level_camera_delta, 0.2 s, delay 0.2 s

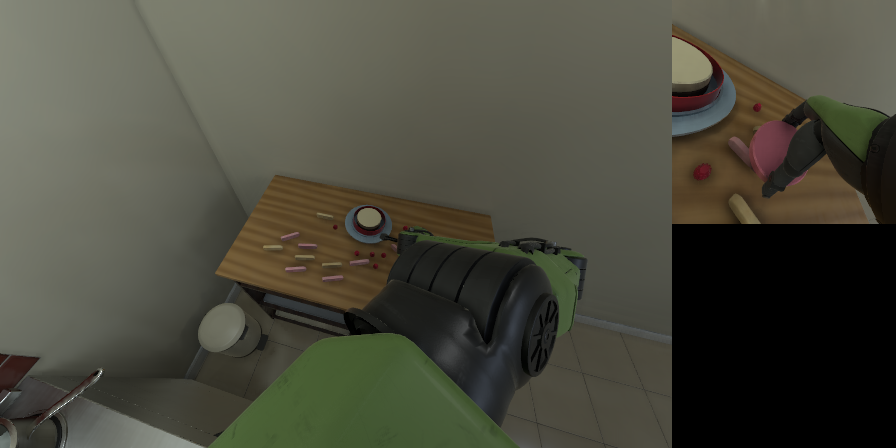R 282 730 416, 13 99 4, 60 -11 79, 96, tips 14 -12 123, 24 101 126, 6 99 125, -10 42 57. Base. Camera 1689, 0 82 58, 100 0 0

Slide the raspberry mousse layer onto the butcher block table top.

R550538447496511509486t501516504i499495501m500495501r500501499
